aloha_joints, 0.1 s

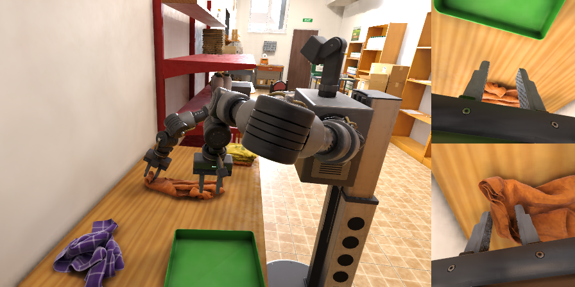R joints 91 -13 -127 35 -53 10 59, 745 -30 836, 41 0 -91, -91 0 -41, 34. L joints 121 55 -108 131 -71 15 88, 428 290 996, 9 -19 -98, 98 18 6, 40. Torso joints 685. Base. Camera 341 978 1414, 10 -93 -36, -99 -12 4
[2.106, 0.956, -1.891, 2.282, -1.247, 0.267, 1.533, 0.36, 1.582, -0.222, -2.224, 0.611, -0.917, 0.178, 1.025, 0.31, 0.685, 0.000, 0.000, 0.000]

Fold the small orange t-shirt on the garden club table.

[2.106, 0.955, -1.891, 2.282, -1.247, 0.267, 1.533, 0.36, 1.590, -0.213, -2.216, 0.633, -0.921, 0.169, 1.030, 0.31, 0.685, 0.000, 0.000, 0.000]
